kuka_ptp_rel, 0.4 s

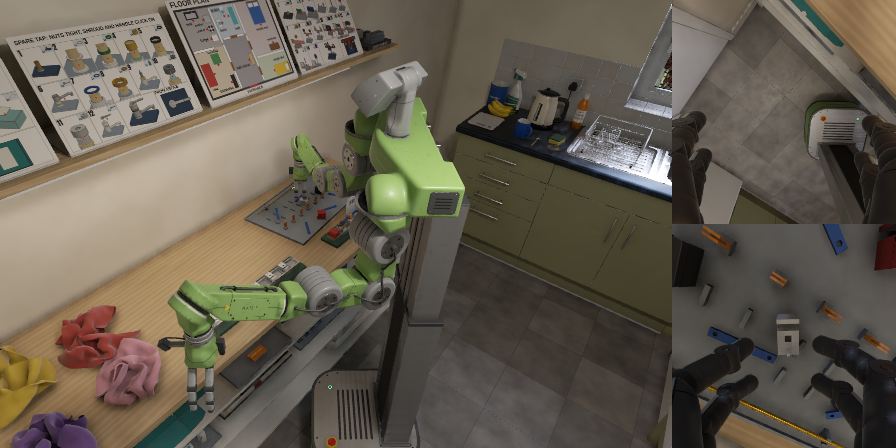R joints 67 31 22 44 141 118 -17, 294 -704 927, 1 0 -100, 0 100 0, 48, tips 18 -32 147, 18 32 147, -18 32 146, -18 -32 146. L joints 29 2 94 21 73 -162 133, 480 420 1147, 0 0 -100, 0 -100 0, 126, tips 18 74 147, 18 -74 147, -18 -74 147, -18 74 147. Torso joints 816. Base. Camera 254 1040 2068, -6 -80 -60, -100 4 5

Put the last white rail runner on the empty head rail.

R: PTP_REL {A1 -0.07, A2 -0.56, A3 0.34, A4 0.42, A5 -0.17, A6 0.31, A7 -0.11}
